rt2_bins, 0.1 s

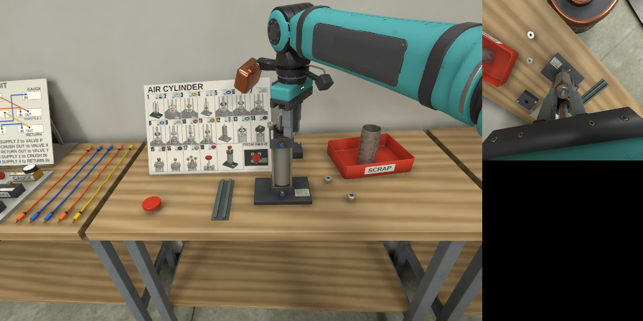R 551 121 221, 0 0 -100, -66 75 0, 23. Base. Camera -18 317 539, 83 -10 -56, -17 -98 -9

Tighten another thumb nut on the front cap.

0 128 128 128 128 128 96 254 128 128 128
